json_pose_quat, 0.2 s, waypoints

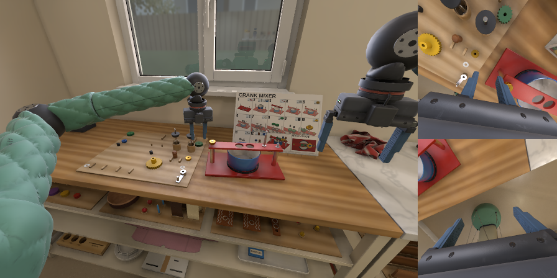R 556 -147 261, 0 0 -100, 0 -100 0, 110. L 703 304 141, 0 0 -100, 53 -85 0, 39. Base. Camera 146 35 461, 82 33 -48, 37 -93 0
{"right": {"position": [0.556, -0.147, 0.261], "rotation": [0.001, 1.000, 0.000, -0.001], "gripper": 0.110}, "left": {"position": [0.703, 0.304, 0.141], "rotation": [0.001, -0.961, -0.275, 0.001], "gripper": 0.039}, "base": [0.000, 0.000, 0.000]}

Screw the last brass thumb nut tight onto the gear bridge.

{"right": {"rotation": [0.001, 1.000, 0.000, 0.000]}, "left": {"position": [0.701, 0.318, 0.128], "rotation": [0.002, -0.935, -0.354, -0.003]}, "base": [-0.001, 0.000, 0.000]}
